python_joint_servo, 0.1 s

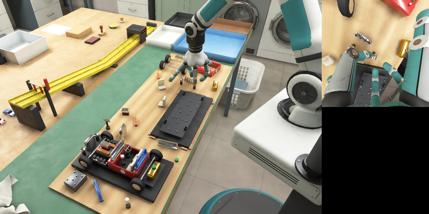R joints 3 28 112 -9 42 -164, 545 -50 76, -2 -10 -99, -98 22 0, 41, tips 0 -29 147, 113 -37 129, 17 23 147, -17 23 147, -113 -37 129. Torso joints 687. Base. Camera -86 715 730, 57 -50 -65, -66 -75 0
arm.servo_j([0.053, 0.481, 1.954, -0.151, 0.729, -2.864])
arm.gripper.move(0.041)
arm.move_thumb(0.000, -0.029, 0.147)
arm.move_index(0.113, -0.037, 0.129)
arm.move_middle(0.017, 0.023, 0.147)
arm.move_ring(-0.017, 0.023, 0.147)
arm.move_little(-0.113, -0.037, 0.129)
torso.move(0.687)
base.move(0.000, 0.000, 0.000)

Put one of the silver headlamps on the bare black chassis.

arm.servo_j([0.053, 0.482, 1.948, -0.149, 0.738, -2.824])
arm.gripper.move(0.042)
arm.move_middle(0.017, 0.024, 0.147)
arm.move_ring(-0.017, 0.024, 0.147)
arm.move_little(-0.113, -0.037, 0.128)
